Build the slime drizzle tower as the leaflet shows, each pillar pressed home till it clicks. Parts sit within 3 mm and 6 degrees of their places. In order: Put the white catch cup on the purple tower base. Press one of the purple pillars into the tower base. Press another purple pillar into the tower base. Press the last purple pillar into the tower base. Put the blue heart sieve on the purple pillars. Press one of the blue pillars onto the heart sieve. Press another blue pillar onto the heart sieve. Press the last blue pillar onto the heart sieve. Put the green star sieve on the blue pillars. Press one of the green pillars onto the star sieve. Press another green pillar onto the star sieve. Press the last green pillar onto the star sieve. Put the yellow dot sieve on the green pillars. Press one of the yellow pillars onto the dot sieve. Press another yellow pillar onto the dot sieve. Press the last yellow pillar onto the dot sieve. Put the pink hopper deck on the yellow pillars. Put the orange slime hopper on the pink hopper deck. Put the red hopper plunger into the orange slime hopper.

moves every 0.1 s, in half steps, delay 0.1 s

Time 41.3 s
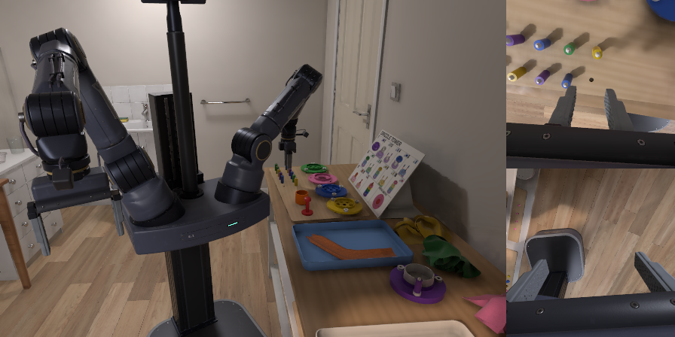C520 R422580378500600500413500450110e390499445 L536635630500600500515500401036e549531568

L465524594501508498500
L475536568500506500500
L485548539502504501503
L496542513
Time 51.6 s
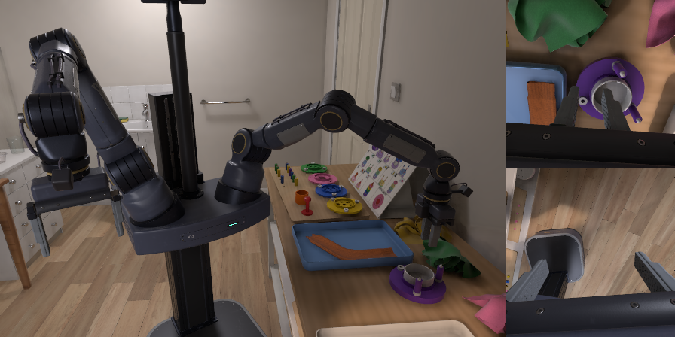C520 R422580377500600500413500450110e390499446 L620633458500600500503500400028e553534475

L456502607502514501500
L456502607502512501504
L457502608502512501500
L459502609500512500500
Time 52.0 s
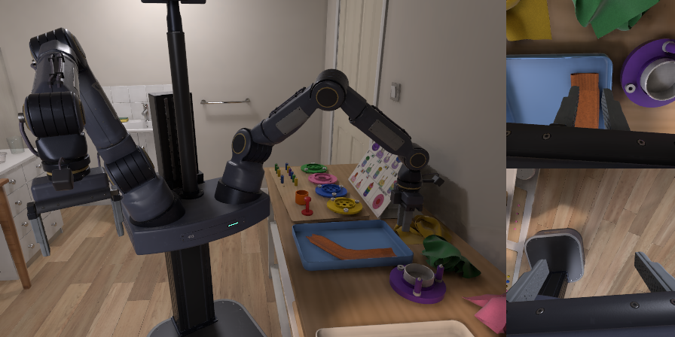C520 R422580377500600500413500450110e390499446 L611634481500600500494500400028e551523486

L460504607500512500500
L458502611502512501497e498472553
L457498608502512501500e496474554
L457498608500512500500e498476559
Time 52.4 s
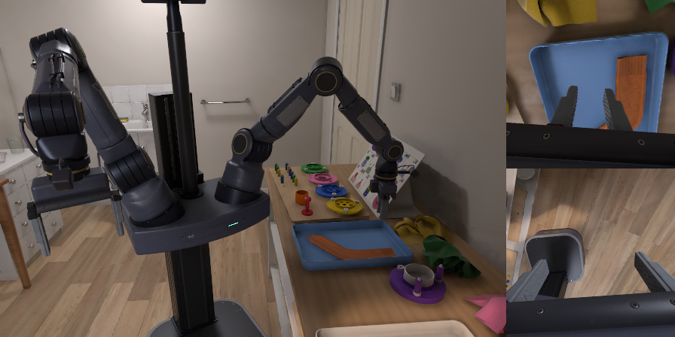C520 R422580377500600500413500450110e390499445 L603635504500600500485500401032e551517499

L458502607500512500500
L460502607500510500503
L459502609500512500500
L458502607502512501500
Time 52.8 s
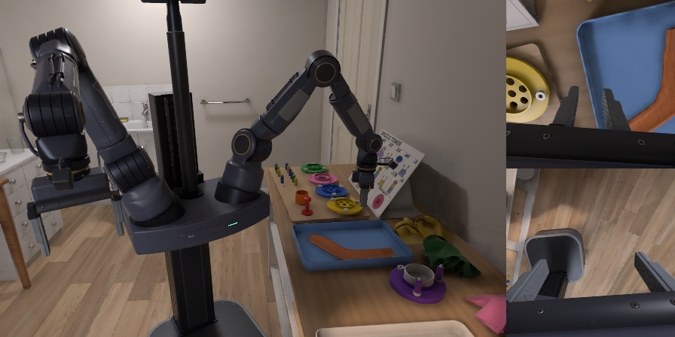C520 R422580377500600500413500450110e390499445 L595635526500600500477500403030e551513513

L458502607502512501500
L460500603500512500496
L457498604500512500500
L458500607500512500500
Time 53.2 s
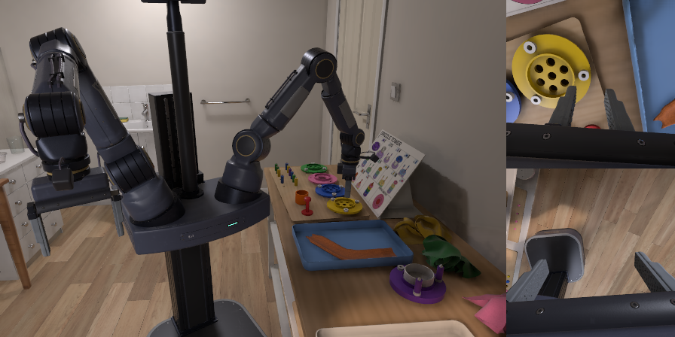C520 R422580377500600500413500450110e390499445 L586635548500600500468500405035e550512525

L459500609500512500506
L457500608500512500500
L456500607500512500500
L456502603500512500500
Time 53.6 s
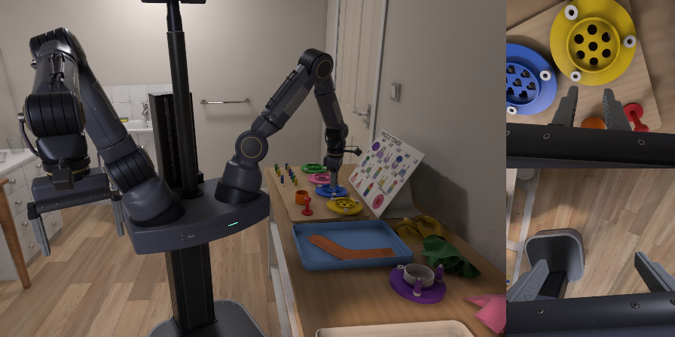C520 R422580377500600500413500450110e390499445 L578636571500600500460500409031e550514536

L454502607502512501500e508522546
L457500606502512501500e508524546
L459498605501512498504e506526552
L458500607501512498500
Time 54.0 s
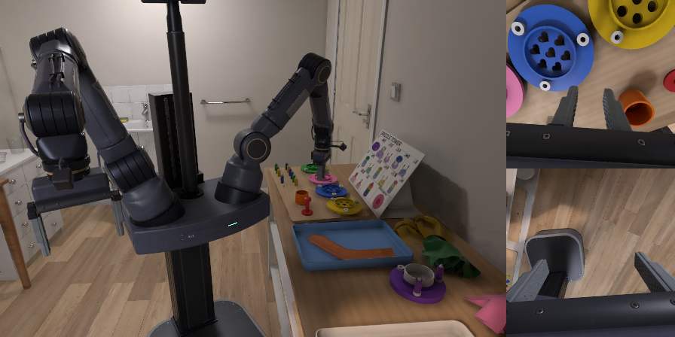C520 R422580377500600500413500450110e390499445 L569636593499600500452500412035e552519547

L457502608500514500497
L458502607500512500500
L455502609500512500500
L456502607500512500500
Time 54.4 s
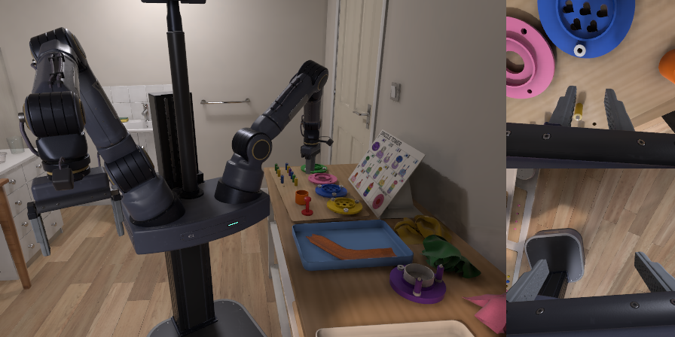C520 R422580377500600500413500450110e390499445 L560636616500600500444500417032e552527561

L459502605501512498500
L459502609503512499500
L461502606502512501500
L460504603500512500500
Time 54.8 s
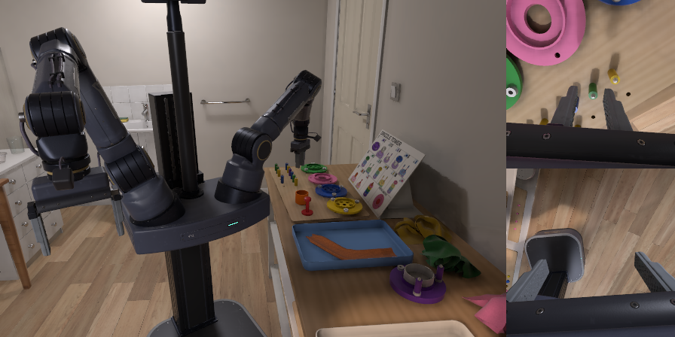C520 R422580378500600500413500450110e390499445 L552637638500600500437500423032e548537575

L460508599501512498504
L467520580501510498500
L481536547
L489536522
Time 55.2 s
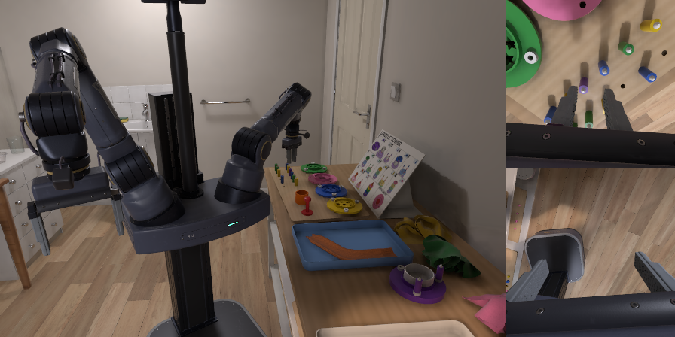C520 R421580378500600500413500450110e390499445 L545640657500600499431499428032e541550588

L497518505503500499503
L500502500503500499497
L501498498
hold
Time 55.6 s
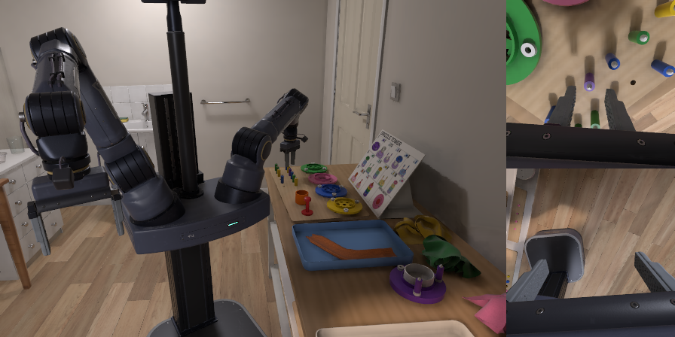C520 R422580378500600500413500450110e390499445 L544644659500600500431500428036e541551588

hold
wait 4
L499498497
hold
hold
